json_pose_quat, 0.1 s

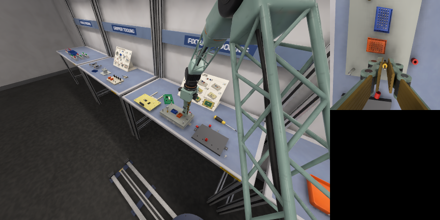R 727 377 946, 0 0 -100, 97 -26 0, 11. Camera 54 246 1590, 66 32 -68, 43 -90 0
{"arm": {"position": [0.727, 0.377, 0.946], "rotation": [0.000, 0.793, 0.610, 0.001], "gripper": 0.011}}

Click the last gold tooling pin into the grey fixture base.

{"arm": {"position": [0.727, 0.377, 0.944], "rotation": [0.000, 0.793, 0.609, 0.000], "gripper": 0.000}}
